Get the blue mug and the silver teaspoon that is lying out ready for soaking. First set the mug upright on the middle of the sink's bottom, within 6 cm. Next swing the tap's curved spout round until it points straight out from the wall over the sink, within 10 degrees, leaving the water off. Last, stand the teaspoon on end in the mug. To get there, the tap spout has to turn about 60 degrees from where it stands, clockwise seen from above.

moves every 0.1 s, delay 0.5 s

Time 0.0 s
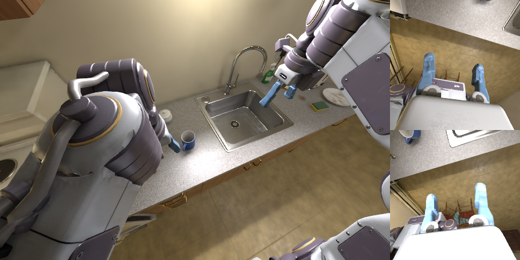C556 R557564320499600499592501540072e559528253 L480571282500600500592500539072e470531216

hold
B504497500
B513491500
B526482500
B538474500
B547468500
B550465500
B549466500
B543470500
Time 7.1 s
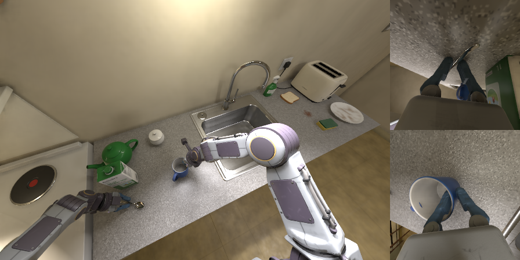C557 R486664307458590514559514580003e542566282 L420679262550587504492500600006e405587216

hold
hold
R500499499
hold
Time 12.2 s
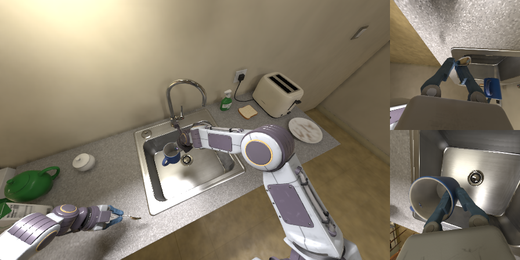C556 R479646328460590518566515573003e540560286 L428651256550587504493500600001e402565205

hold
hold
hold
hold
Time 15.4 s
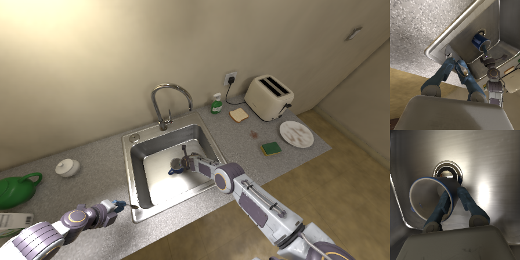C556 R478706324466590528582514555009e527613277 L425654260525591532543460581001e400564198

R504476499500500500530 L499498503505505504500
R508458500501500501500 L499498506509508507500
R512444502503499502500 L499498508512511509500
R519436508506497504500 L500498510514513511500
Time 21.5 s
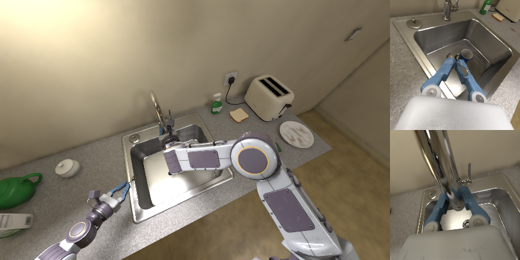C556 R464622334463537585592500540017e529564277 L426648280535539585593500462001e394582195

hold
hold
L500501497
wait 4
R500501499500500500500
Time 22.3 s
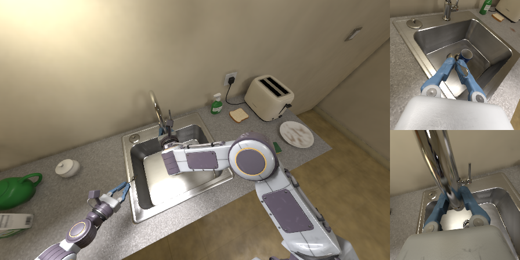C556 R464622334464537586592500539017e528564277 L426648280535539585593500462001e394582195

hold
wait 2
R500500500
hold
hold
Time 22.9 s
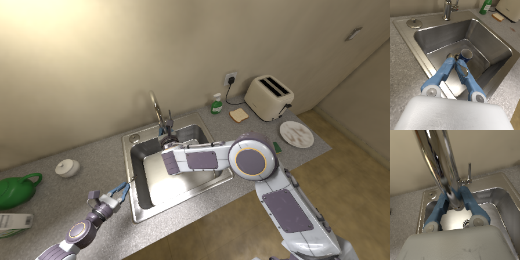C556 R464622334464537586592500539017e528564277 L426648279535539585593500462001e394582194

hold
R500500500500500500515
hold
hold
hold
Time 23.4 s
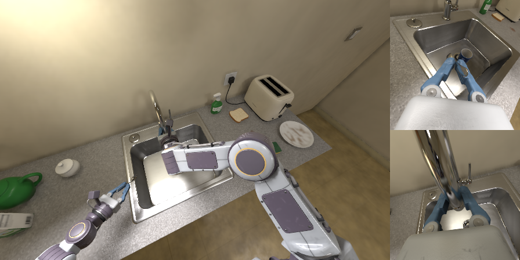C556 R464622334464537586592500539017e528564277 L426649279535539585593500462001e394582195

hold
hold
R501499497500500500514 L502501501499500501500
R506496487499499500500 L507504506496500502500
R514491476 L516508513492500503500
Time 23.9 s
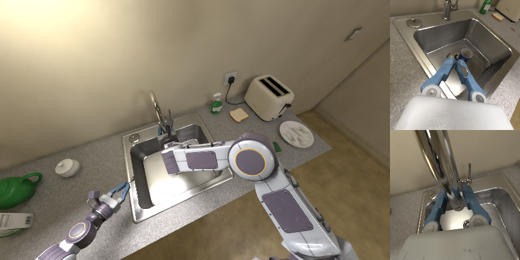C556 R464622334464537586592500539031e528564277 L426648279535539585593500462001e394582195

R528487470498497499500 L527514523486500505500
R543486472497496498500 L537519531481500507500
R558489488496493497500 L544522536478500509500
R567494505494491497500 L548523538477500510500
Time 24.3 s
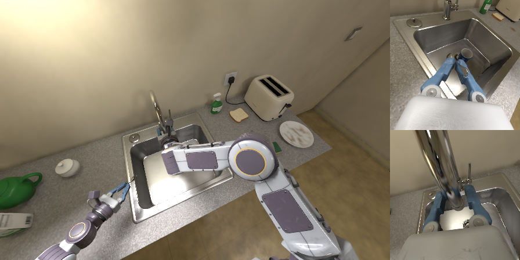C556 R464622334464537586592500539039e528564277 L426649279535539585593500462001e394582195

R572499517493490497500 L549523539476500511500
R571501521493490497500e599496506 L549523539476500511500
R565501520494490497500 L548523539476500511500
R557501518495490498500 L548523538476499510500
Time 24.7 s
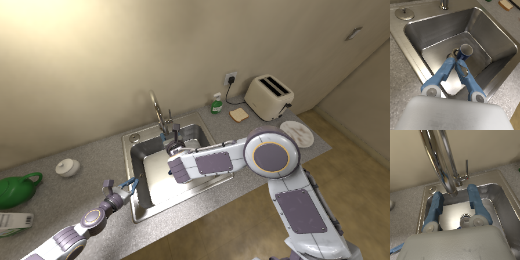C556 R472618325461539584591500542046e534558277 L434653286533553578593499462001e397579205

R544500514496492499500 L548522538476499510500
R532500511497494499500 L547521537476499510500
R519500507 L542522535480499509500
L536522532484499507500
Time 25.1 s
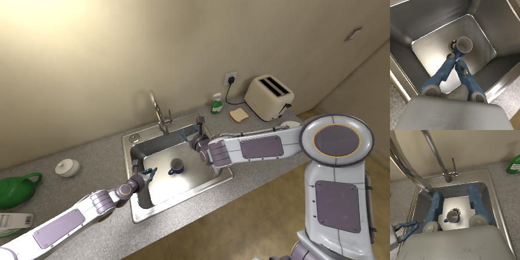C556 R491617329456545578587499549046e559552280 L447660297527571565592500461001e411574227

L526520526
L517515519
L508510512
hold
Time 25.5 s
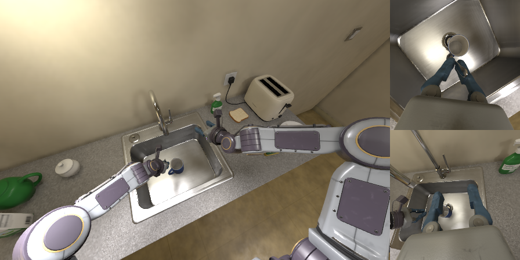C556 R507618334451550571582500557046e580554278 L463668310518589542592500461001e433578243

hold
hold
L500500500
hold
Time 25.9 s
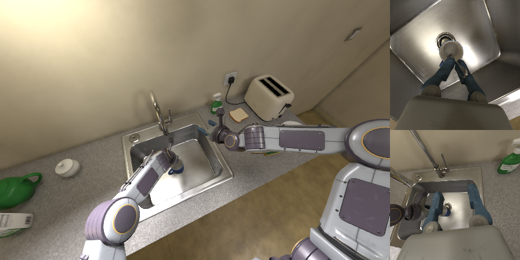C556 R509618335450550571582500558046e583555278 L471674318513594531593500463001e452590249

hold
hold
L500499501
hold
hold
L500500501
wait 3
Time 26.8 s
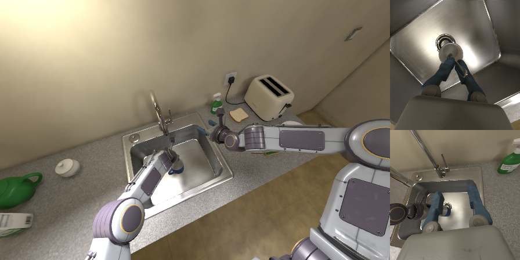C556 R509618335450550571582500558046e583555278 L472674319513594532593500462001e454593249

hold
R500502500 L500502500
R500508500e502509500 L500508500e499509500
R500516500e502517500 L500516500e499518500
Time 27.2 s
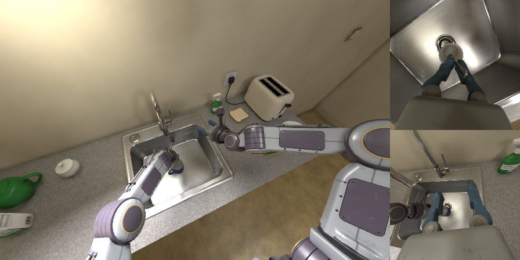C556 R509618335450550571582500558046e583555278 L472674319513594532593500462001e455593249

R500526500e501526500 L500526500e500527500
R500533499e500531501 L499533500e501534500
R500535500e500532501 L500535500e502535500
R500534500e500532501 L500534500e501534500
R500532500e500531501 L500532500e501532500
R500530500e500529500 L500530500e500530500
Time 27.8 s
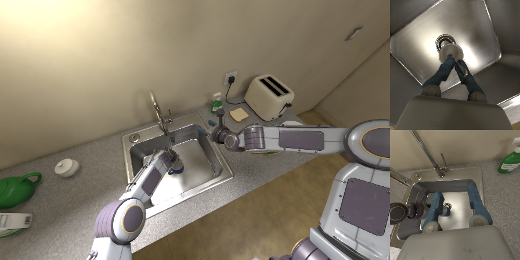C556 R509619335450550571582500558046e583556278 L472676319513594532593500462001e455594249

R500529500e501529500 L500529500e500529500
R500529500e501529499 L500528500e500528500
R500526500e501528498 L500526500e499526500
R500521500e502524497 L500521500e498521500
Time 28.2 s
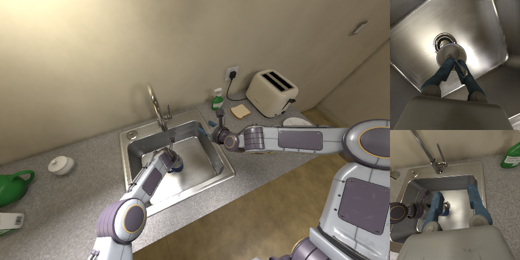C556 R513623336450550570581500558046e587560280 L476680320513594532593500462001e460599250

Re502515497
hold
hold
L500501500
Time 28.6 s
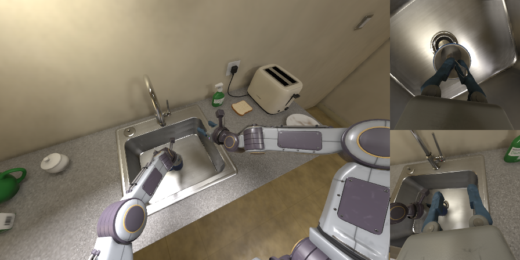C556 R507620337449550570581500559046e582557282 L471677321513594532593500463001e455596251

hold
hold
L500500500500500500514
L500500500500500500507
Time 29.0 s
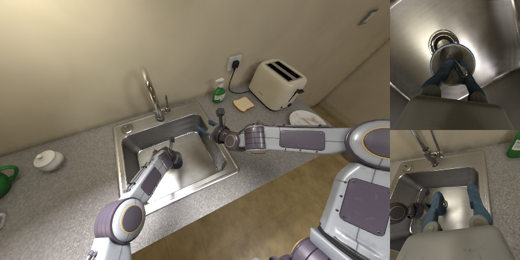C556 R509619333449550570581500559046e584556277 L472675318513594532593500463001e456594247

hold
hold
hold
L499494498
L498484495500500500507
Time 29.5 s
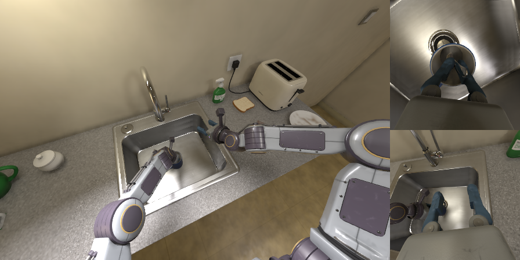C556 R509619333449550570581500559046e584556277 L472675318513594532593500463006e456594247

L496469490
L493454484500500500527
L489444477
L485439470
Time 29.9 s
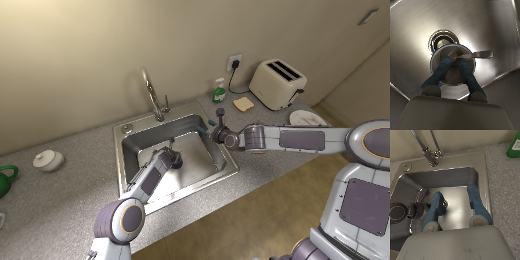C556 R509619333449550570581500559046e584556277 L472675318513594532593500463013e456594247

L484439465
L484441461
L485445462
L488451465e475460468
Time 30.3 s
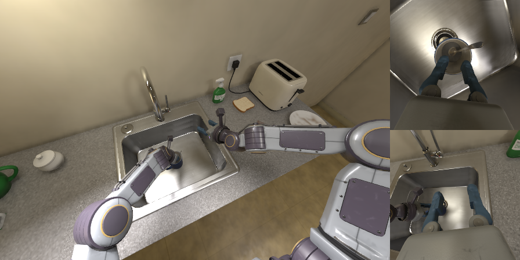C556 R509619333449550570581500559046e584556277 L471668315513594532593500463024e451586247

L490461472
L492471479
L495481486
L497490492
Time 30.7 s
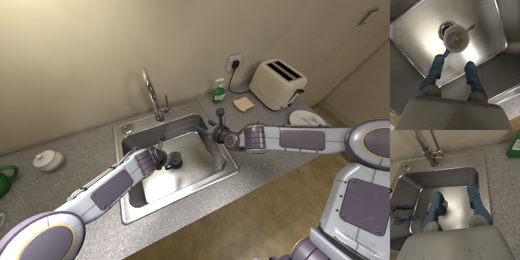C556 R509619333449550570581500559046e584556277 L466648304512594533593501463040e441566240

hold
hold
hold
hold
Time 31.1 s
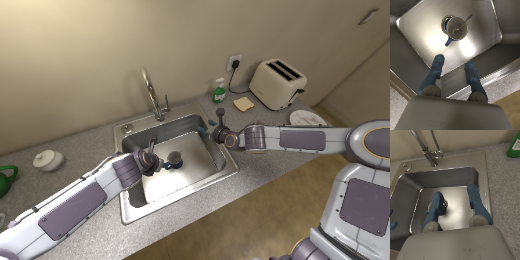C556 R509618333449550570581500559046e584556277 L463636296513594532593500463040e434555231

hold
hold
hold
hold
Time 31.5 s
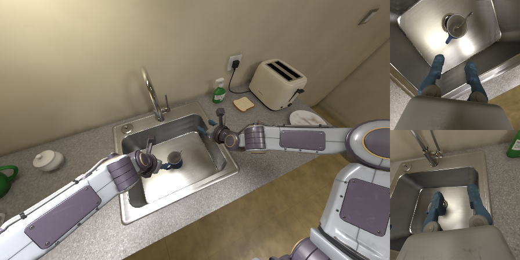C556 R509618333449550570581500559046e584556277 L463634295513594532593500463040e433553229

hold
hold
hold
hold
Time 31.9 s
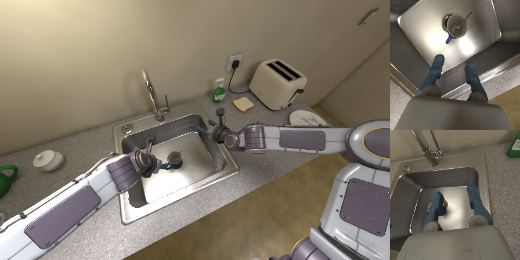C556 R509618333449550570581500559046e584556277 L462634295513594532593500463040e433553229

hold
hold
hold
hold
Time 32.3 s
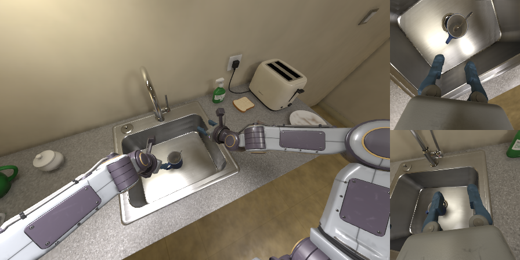C556 R509618333449550570581500559046e584556277 L462634295513594532593500463040e433553229

done
